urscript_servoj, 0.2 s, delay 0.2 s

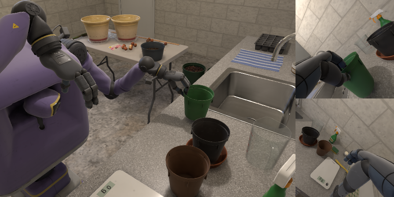R joints 113 8 -65 104 75 -115 87, 414 7 341, 0 0 -100, 100 0 0, 83, tips 17 -11 104, 26 92 107, 7 92 107. L joints 6 32 29 127 24 -71 13, 472 491 130, 48 16 -86, -82 -27 -51, 0, tips 17 -34 105, 26 -47 106, 7 -47 106. Torso joints 354. Camera 835 -276 634, -49 68 -54, 81 58 -1
servoj([1.9679, 0.1430, -1.1262, 1.8066, 1.3022, -2.0158, 1.5252]) # right
rq_move(0) # right
set_thumb([0.017, -0.011, 0.104]) # right
set_index([0.026, 0.092, 0.107]) # right
set_middle([0.007, 0.092, 0.107]) # right
servoj([0.1093, 0.5569, 0.4980, 2.2235, 0.4170, -1.2368, 0.2337]) # left
rq_move(255) # left
set_thumb([0.017, -0.034, 0.105]) # left
set_index([0.026, -0.047, 0.106]) # left
set_middle([0.007, -0.047, 0.106]) # left
set_torso([0.354])

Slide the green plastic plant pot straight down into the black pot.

servoj([1.9676, 0.1437, -1.1260, 1.8075, 1.3024, -2.0158, 1.5255]) # right
servoj([0.3857, 0.6789, 0.3437, 2.2274, 0.4755, -1.4263, 0.3104]) # left
set_thumb([0.021, -0.063, 0.090]) # left
set_index([0.026, -0.027, 0.093]) # left
set_middle([0.007, -0.035, 0.100]) # left
